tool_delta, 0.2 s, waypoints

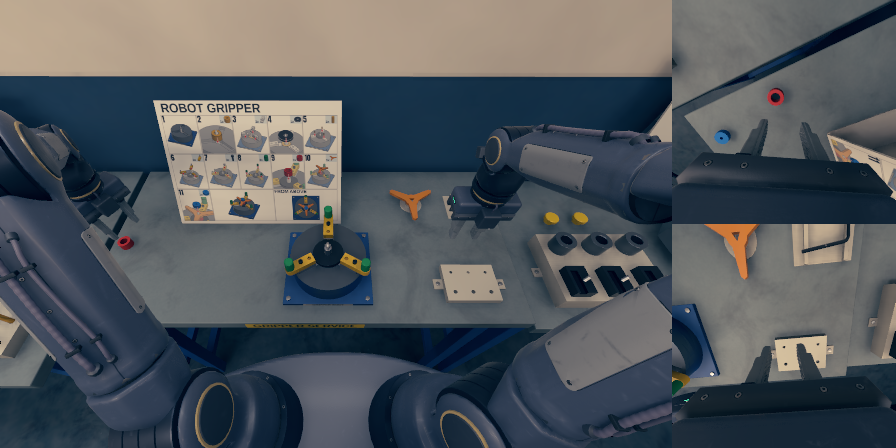R 272 522 350, 0 100 0, 100 0 -1, 35. L -494 563 395, 0 100 -1, 48 0 87, 46. Base. Head 0 54. Camera 645, 0 81 58, 100 0 0

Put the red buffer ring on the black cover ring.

L526484515500501501500 B500500500
